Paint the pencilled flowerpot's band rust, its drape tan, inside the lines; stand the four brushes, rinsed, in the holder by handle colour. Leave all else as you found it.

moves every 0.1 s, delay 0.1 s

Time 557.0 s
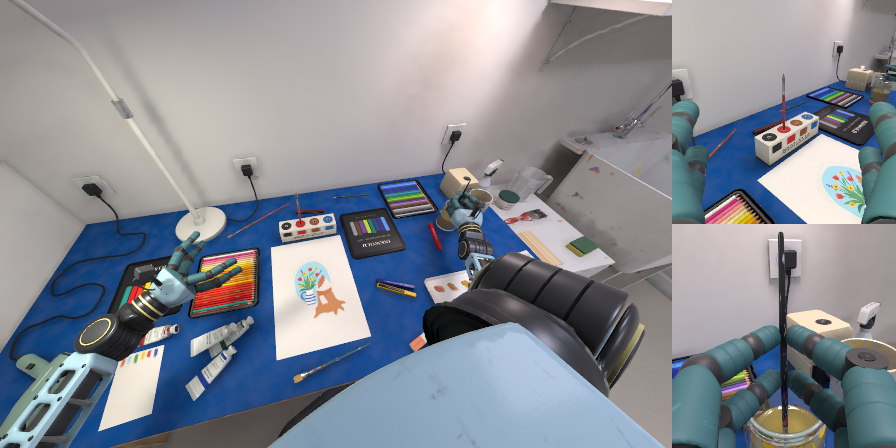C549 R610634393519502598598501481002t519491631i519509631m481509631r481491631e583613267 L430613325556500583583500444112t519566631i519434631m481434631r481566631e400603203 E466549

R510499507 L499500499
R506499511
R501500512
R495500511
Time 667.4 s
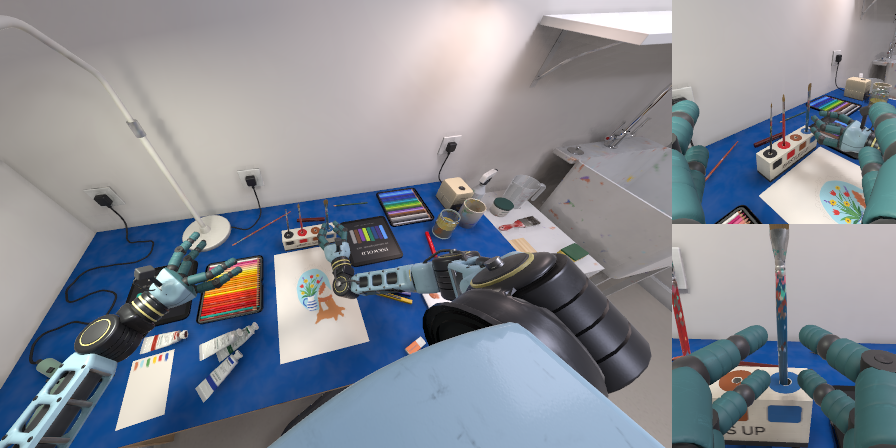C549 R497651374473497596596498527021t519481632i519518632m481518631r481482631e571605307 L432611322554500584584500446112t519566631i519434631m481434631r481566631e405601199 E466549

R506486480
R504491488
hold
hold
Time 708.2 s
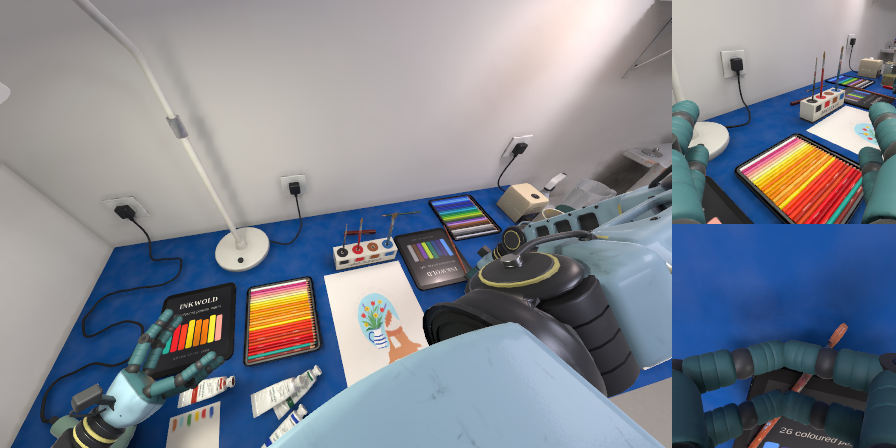C549 R608659331498600505414501449000t519496608i519505608m481504607r481495608e607537293 L430615279555500583583500445112t519566631i519434631m481434631r481566631e412594160 E466549

hold
hold
hold
R502500496500498500500
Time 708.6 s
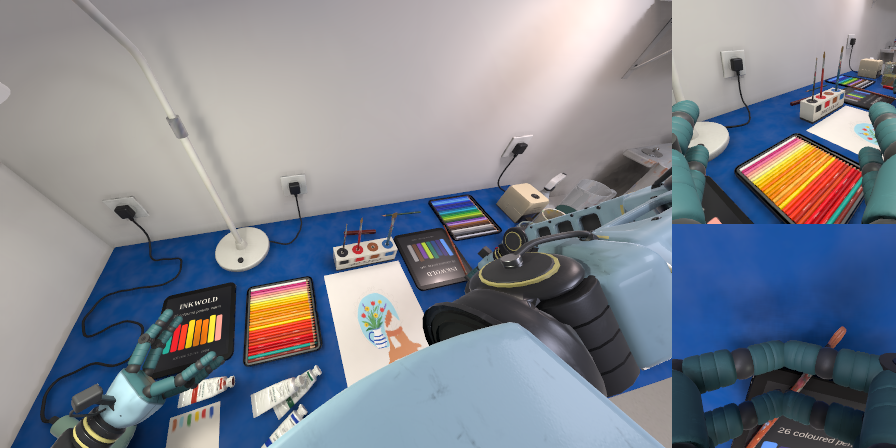C549 R609659331498600506414501449000t519496608i519505608m481504607r481495608e607536293 L430615279555500583583500445112t519566631i519434631m481434631r481566631e412594160 E466549

R503501492500496500500
R504501489500495500500
R503501488500494501500
R504501488500494501500
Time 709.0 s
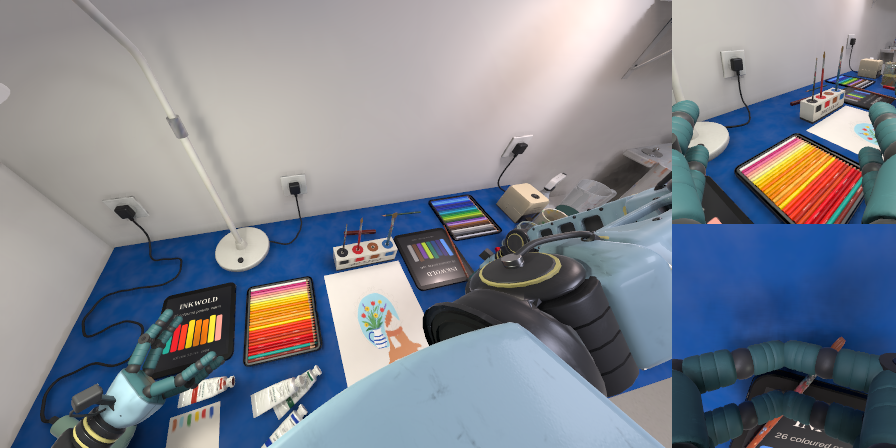C549 R610659329497600506416501445000t519496608i519505608m481504607r481495608e607536292 L430615279555500583583500445112t519566631i519434631m481434631r481566631e412594160 E466549

R504501489500494501500
R504501490500495500500
R502501493
R501500495500498500500
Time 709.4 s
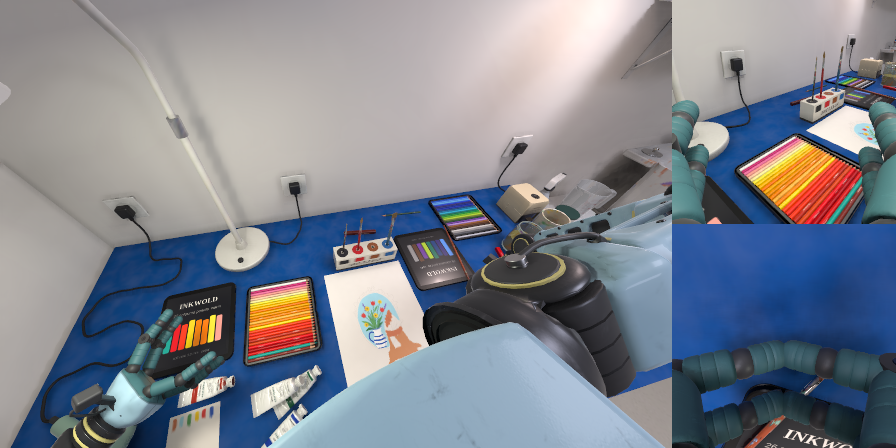C549 R611660325496600505420500440000t519496608i519505608m481504607r481495608e608536290 L430615279555500583583500445112t519566631i519434631m481434631r481566631e412594160 E466549

R501500497
R501499498500499500500
hold
hold
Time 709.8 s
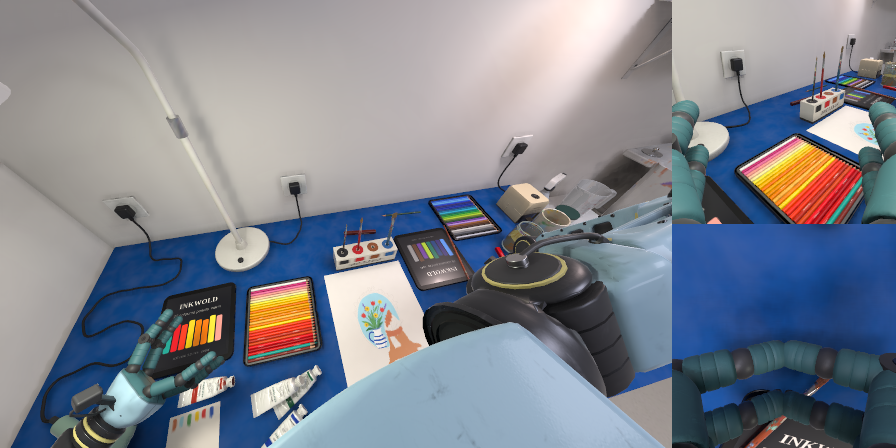C549 R611660325496600505421500439000t519496608i519505608m481504607r481495608e608536290 L430615279555500583583500445112t519566631i519434631m481434631r481566631e412594160 E466549

hold
R499498501500501500500
R498496504500503500500
R496493508500505499500
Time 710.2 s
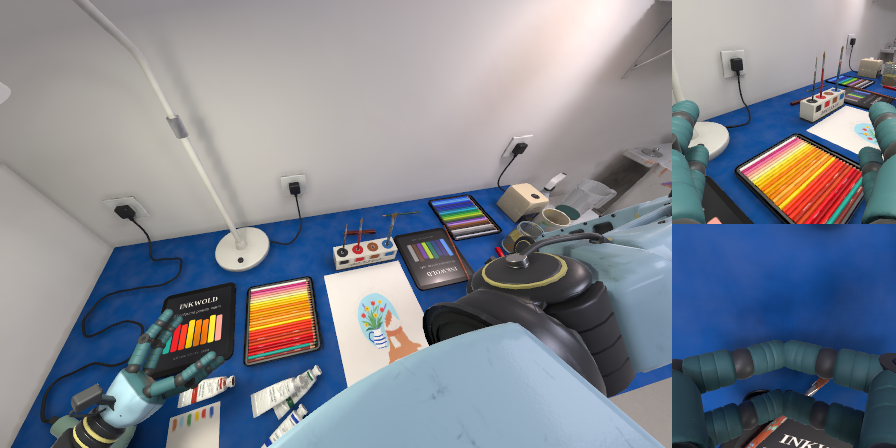C549 R611660325496600505421500439000t519496608i519505608m481504607r481495608e608536290 L430615279555500583583500445112t519566631i519434631m481434631r481566631e412594160 E466549

R495491512500508499500
R494490515499511499500t500498500i500500499m500501500r500500499
R493490518499513499500t500493501i500506501m500507502r500494501
R492492520499514499500t500490501i500510501m500511502r500490501
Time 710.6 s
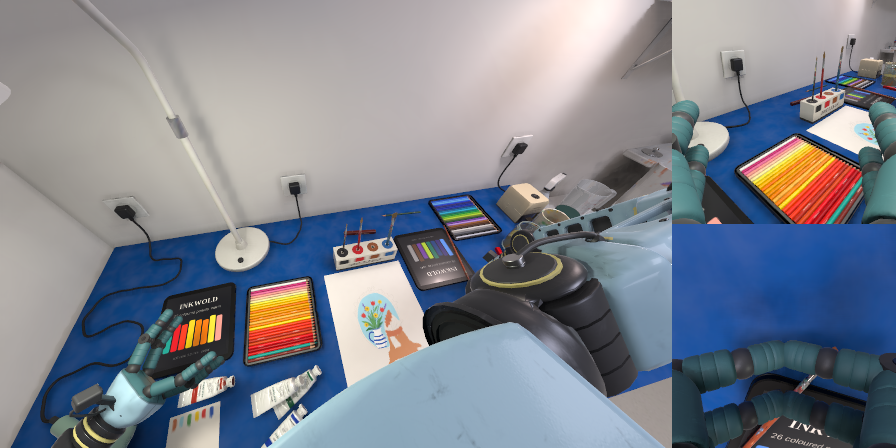C549 R610657329498600505415501447000t519494608i519506608m481505607r481494608e607535291 L430615279555500583583500445112t519566631i519434631m481434631r481566631e412594160 E466549

R492494521499514500500t500491501
R492497521499514500500
R492499521499515500500
R492500521499515499500
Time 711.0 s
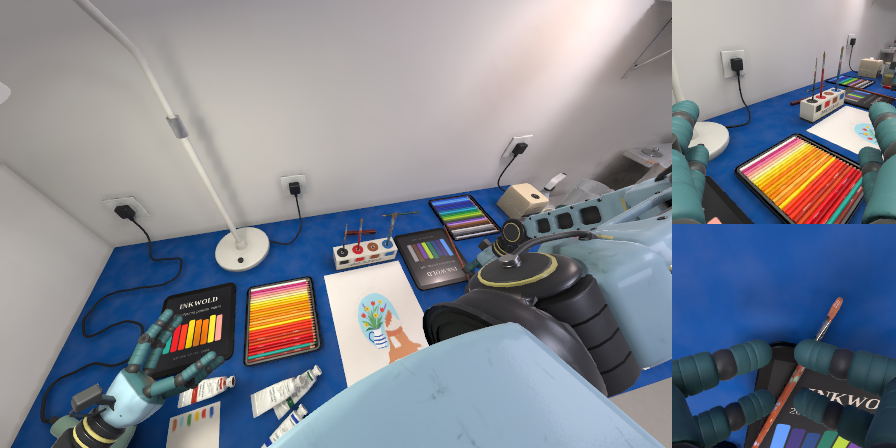C549 R607655336499600504408500461014t519485609i519515609m481515609r481485609e606536295 L430615279555500583583500445112t519566631i519434631m481434631r481566631e412594160 E466549

R492500521499515499500
R492500520499514499500
R493500519499514500500
R494501518500514500500
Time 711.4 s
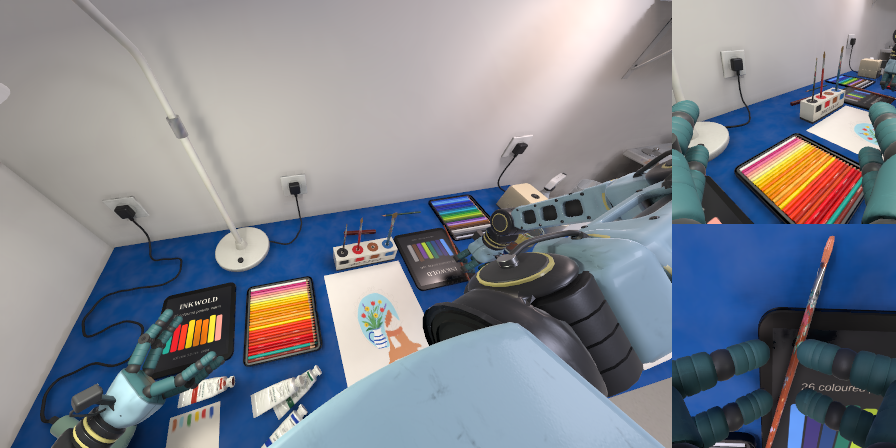C549 R605656343500600502402501478015t519484609i519515609m481515609r481485609e605539298 L430615279555500583583500445112t519566631i519434631m481434631r481566631e412594160 E466549

R495501517500513500500
R495501515500511500500
R496500513500509500500
R497500509500506500500
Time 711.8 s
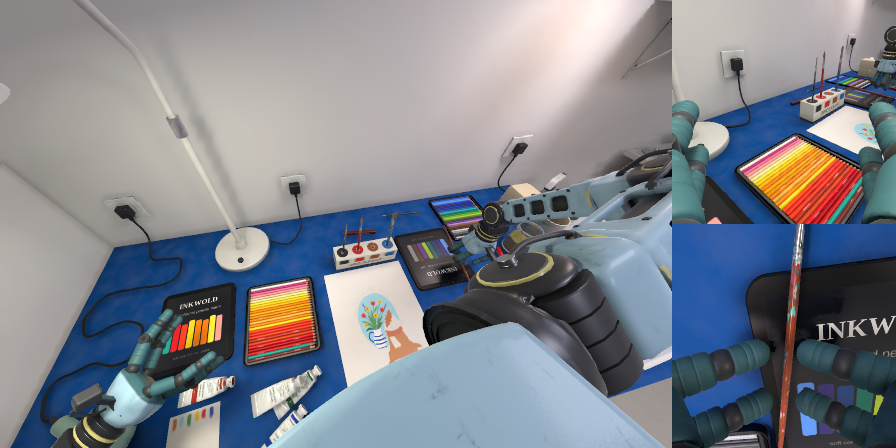C549 R603656349500600501400500492015t519484609i519515609m481515609r481485609e604542301 L430615279555501583583500445112t519566631i519434631m481434631r481566631e412594160 E466549

R498499506500504500500
hold
hold
hold
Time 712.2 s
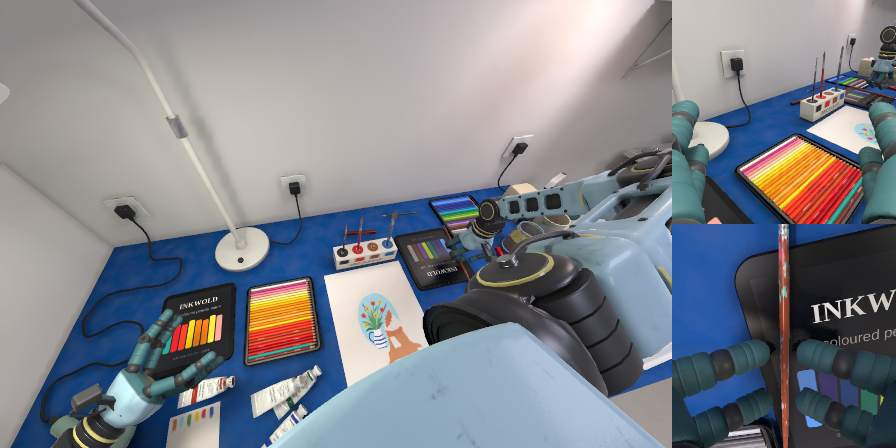C549 R602656351500600501400500497015t519484609i519515609m481515609r481485609e604543301 L430615279555500583583500445112t519566631i519434631m481434631r481566631e412594160 E466549

hold
R500502499
R500505499
R499508499
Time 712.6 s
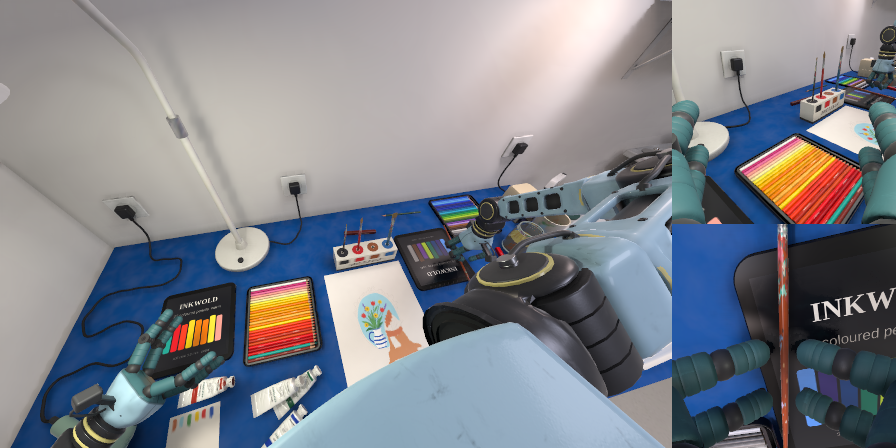C549 R602657351500600501400500497015t519484609i519515609m481515609r481485609e604544302 L430615279555500583583500445112t519566631i519434631m481434631r481566631e412594160 E466549

R498509499
R498509499
R499508499
R500506499
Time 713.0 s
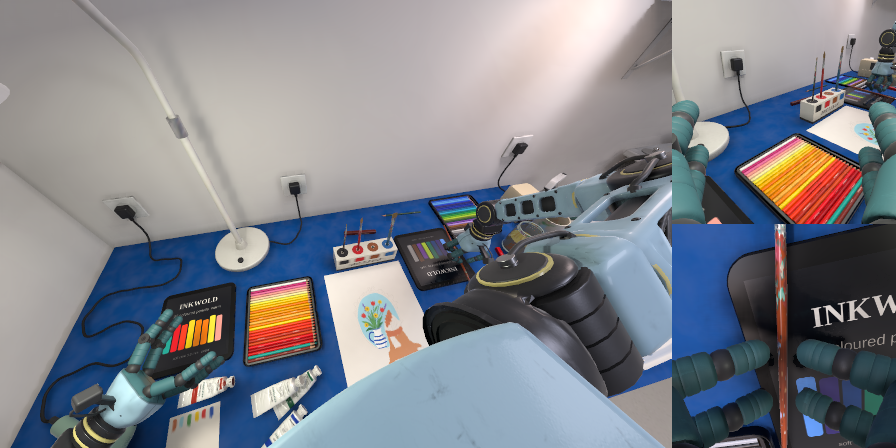C549 R602660351500600501400500497015t519484609i519515609m481515609r481485609e603546303 L430615279555500583583500445112t519566631i519434631m481434631r481566631e412594160 E466549

R501505498
R500504498
R500503498
hold
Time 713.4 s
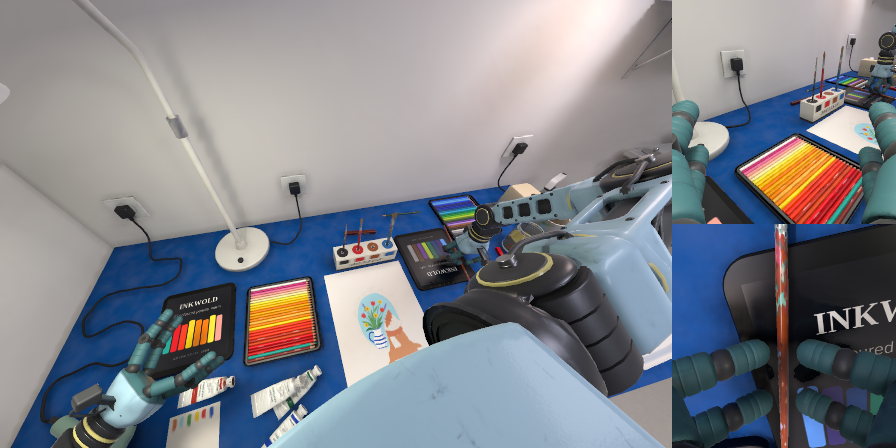C549 R602662351500600501400500497015t519484609i519515609m481515609r481485609e603547303 L430615279555500583583500445112t519566631i519434631m481434631r481566631e412594160 E466549

hold
hold
hold
hold
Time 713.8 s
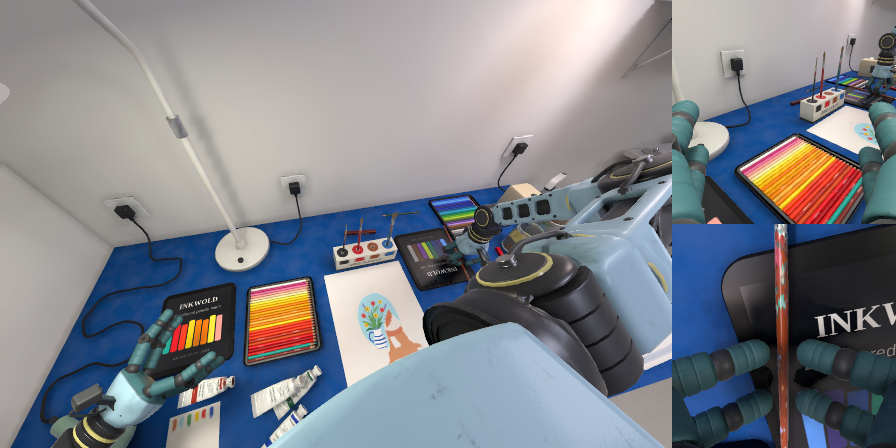C549 R602662351500600501400500497015t519484609i519515609m481515609r481485609e603547304 L430615279555500583583500445112t519566631i519434631m481434631r481566631e412594160 E466549

R500500500
hold
R500501499
R500501499
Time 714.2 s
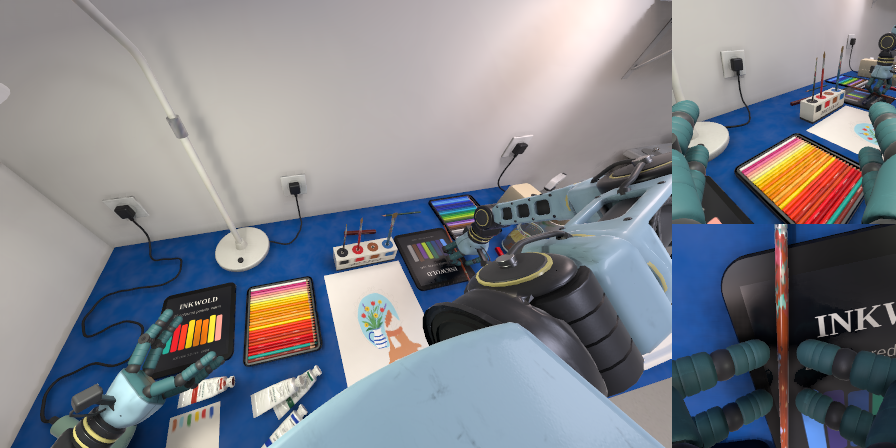C549 R602662351500600501400500497015t519484609i519515609m481515609r481485609e603547304 L430615279555500583583500445112t519566631i519434631m481434631r481566631e412594160 E466549

hold
hold
R500500499
R500501499
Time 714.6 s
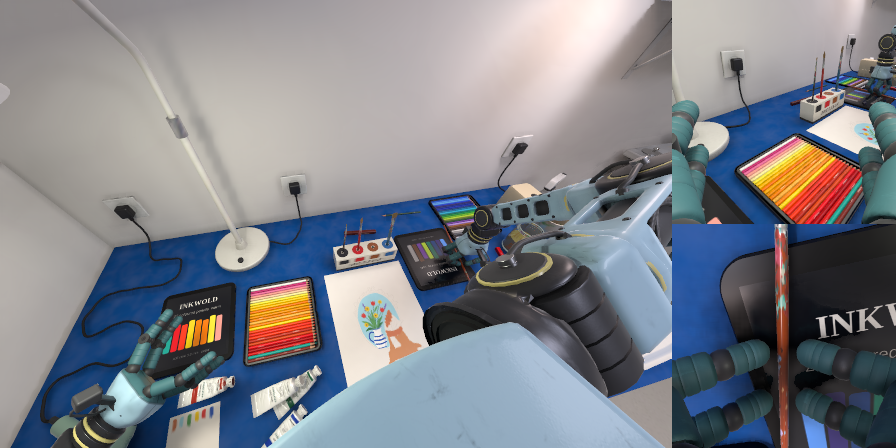C549 R602663351500600501400500497015t519484609i519515609m481515609r481485609e603547304 L430615279555500583583500445112t519566631i519434631m481434631r481566631e412594160 E466549

Rt500505500i500495500m500495500r500505500
hold
Rt500505500i500495500m500495500r500505500
Rt500505500i500495500m500495500r500505500
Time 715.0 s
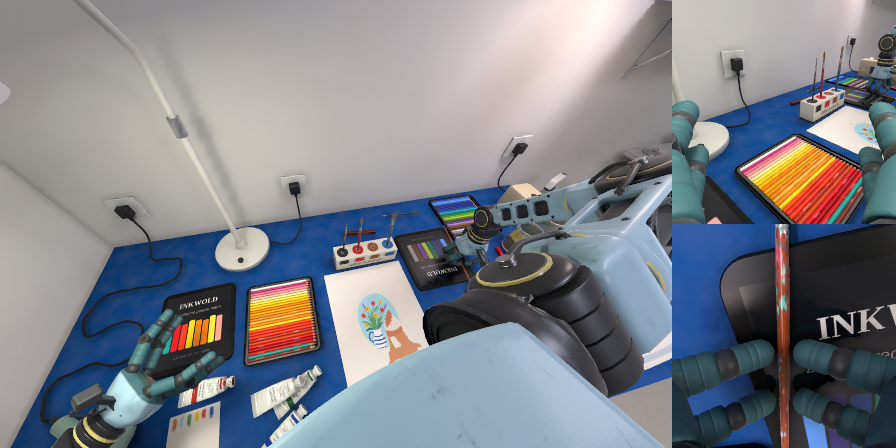C549 R602663351500600501400500497007t519488609i519511609m481512609r481488609e603548304 L430615279555500583583500445112t519566631i519434631m481434631r481566631e412594160 E466549

Rt500505500i500495500m500495500r500505500
R499500499t500505500i500495500m500495500r500505500
Rt500500499i500499499m500499499r500501499
R500501499t500501498i500497497m500497497r500502497
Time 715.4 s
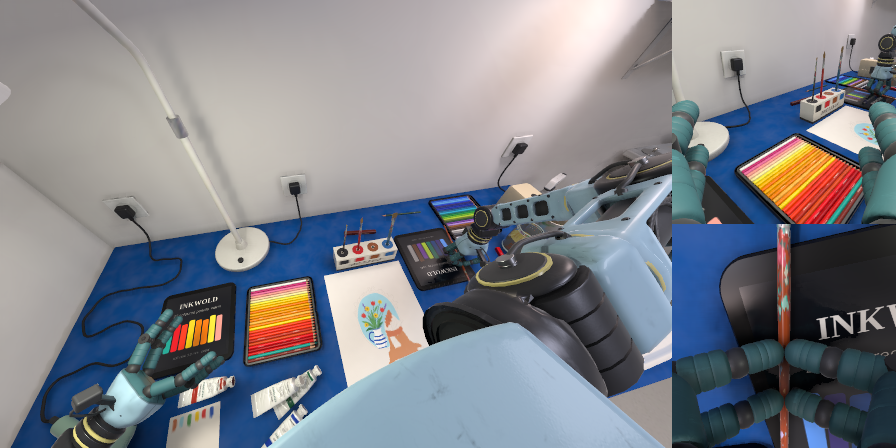C549 R602663351500600501400500497000t519493610i519508610m481508610r481492610e603548304 L430615279555500583583500445112t519566631i519434631m481434631r481566631e412594160 E466549

Rr500503497
hold
hold
Rr500502499
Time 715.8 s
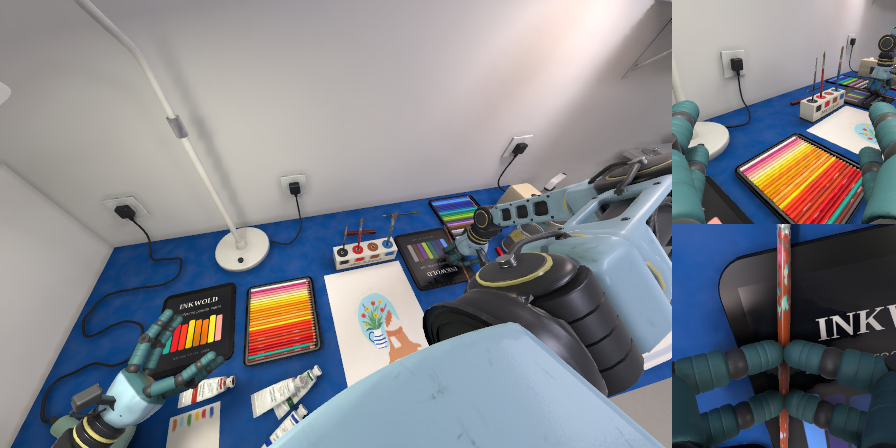C549 R602663351500600501400500497000t519492608i519508608m481507608r481492608e603548304 L430615279555500583583500445112t519566631i519434631m481434631r481566631e412594160 E466549

Rm500498499
hold
hold
R500500500
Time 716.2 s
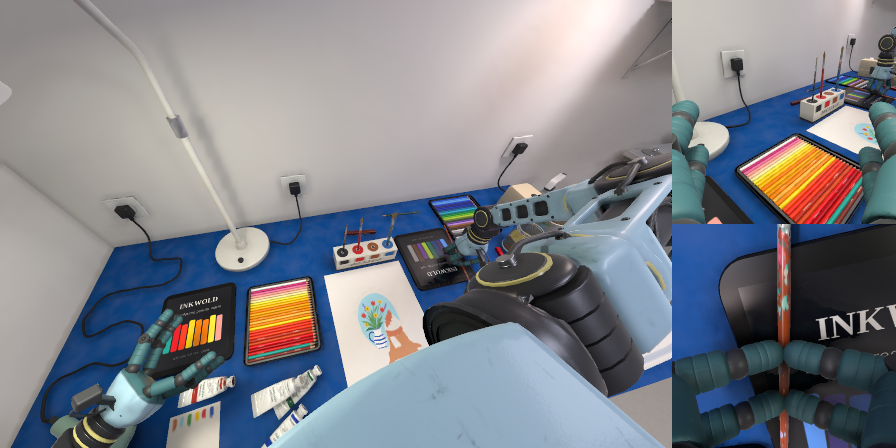C549 R602663351500600501400500497000t519492608i519508608m481507608r481493608e603548304 L430615279555500583583500445112t519566631i519434631m481434631r481566631e412594160 E466549

hold
hold
R499499499
hold
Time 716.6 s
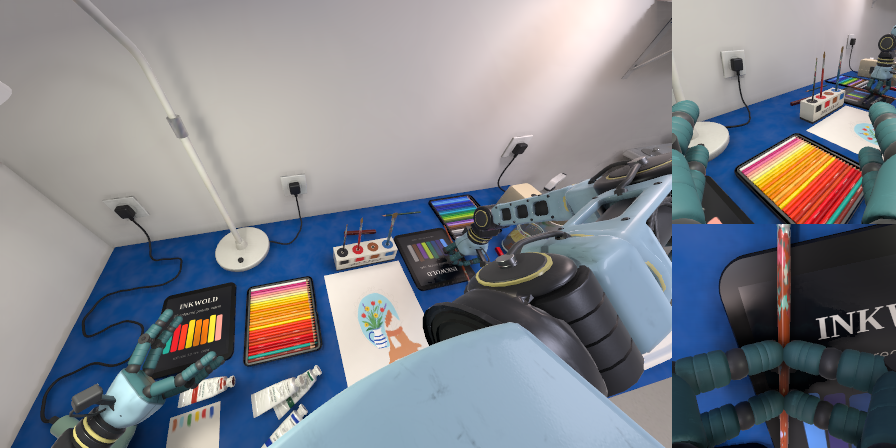C549 R602663351500600501400500497000t519493608i519507608m481507608r481493608e603548304 L430615279555500583583500445112t519566631i519434631m481434631r481566631e412594160 E466549

hold
R500499499
hold
R501499499
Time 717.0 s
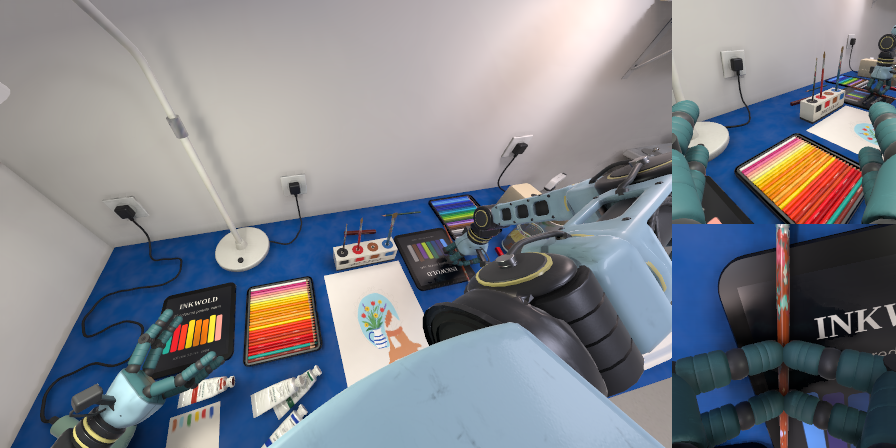C549 R602663351500600501400500497000t519493608i519507608m481507608r481493608e603547304 L430615279555500583583500445112t519566631i519434631m481434631r481566631e412594160 E466549

hold
hold
hold
R500499499
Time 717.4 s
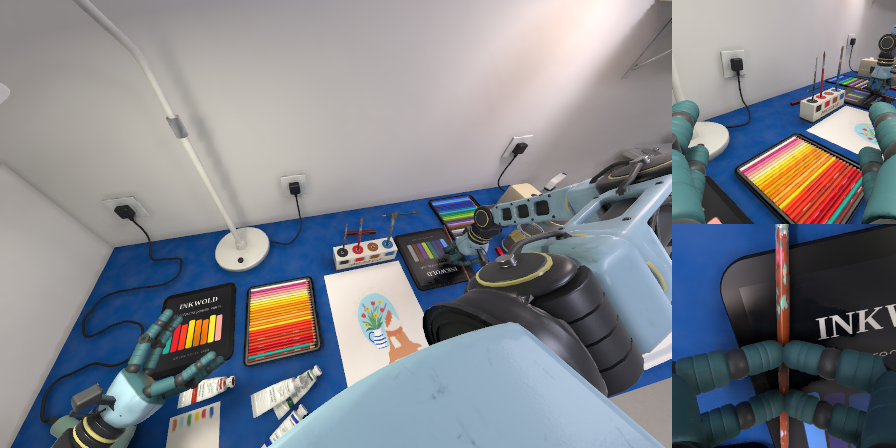C549 R602663351500600501400500497000t519493608i519507608m481507608r481493608e603547304 L430615279555500583583500445112t519566631i519434631m481434631r481566631e412594160 E466549

R500498499
hold
R500498500i500499500
R499498500
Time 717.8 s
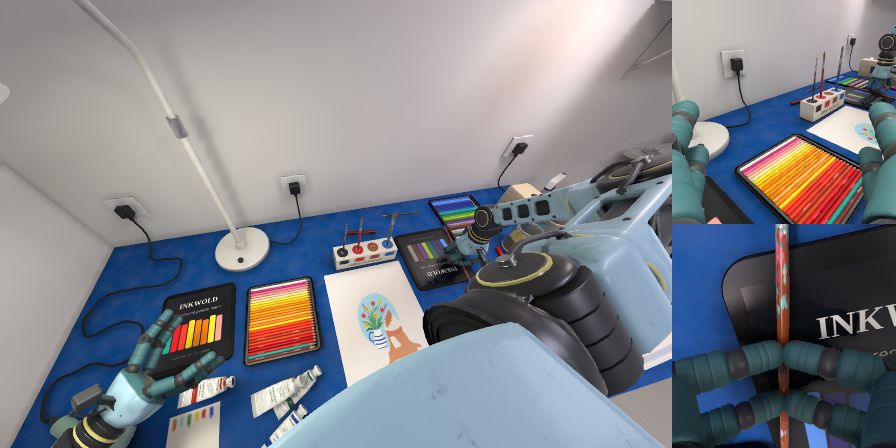C549 R602662351500600501400500497000t519493608i519507608m481507608r481493608e603547304 L430615279555500583583500445112t519566631i519434631m481434631r481566631e412594160 E466549

R499497499r500502499
R499496499t500502499i500498499
R500496499
R500496499
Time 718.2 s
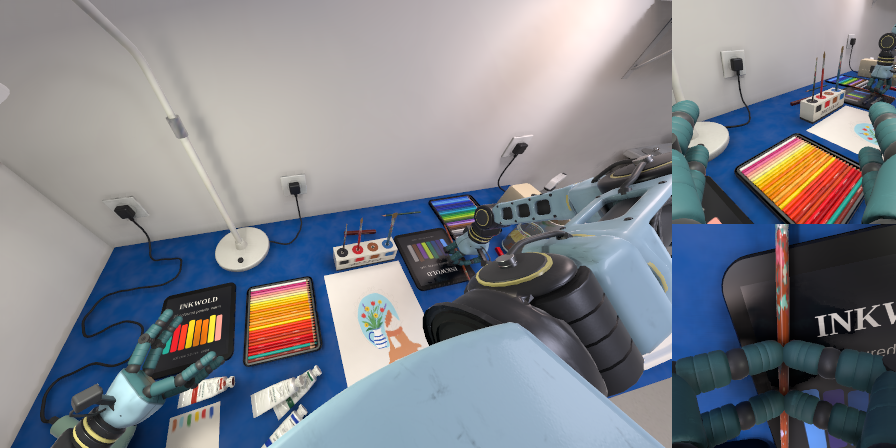C549 R602662351500600501400500497000t519493608i519507608m481507608r481493608e603546303 L430615279555500583583500445112t519566631i519434631m481434631r481566631e412594160 E466549

R500496499
R499496499
R499496500
hold
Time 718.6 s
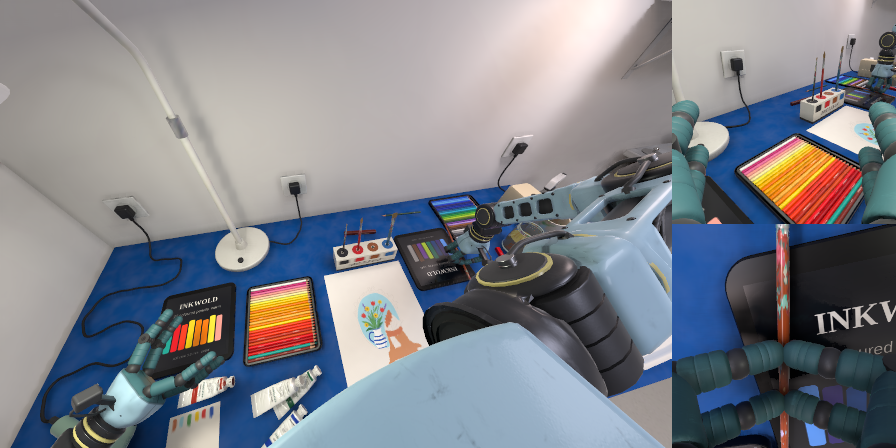C549 R602661351500600501400500497000t519493608i519507608m481507608r481493608e603546303 L430615279555500583583500445112t519566631i519434631m481434631r481566631e412594160 E466549

hold
R500499499
hold
hold
